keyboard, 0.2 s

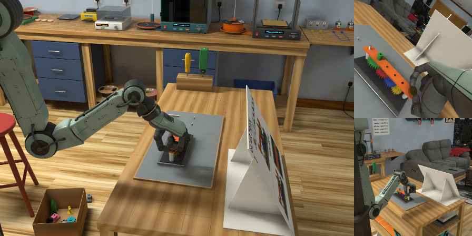R -9 670 1022, -1 100 0, 100 1 1, 4, tips 10 40 129, 33 71 130, 8 54 84, -13 50 75. Base. Camera 740, 1 47 88, 100 -1 0

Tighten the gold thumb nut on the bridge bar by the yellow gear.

> x4 thumb 3 -1 0 index -3 1 0
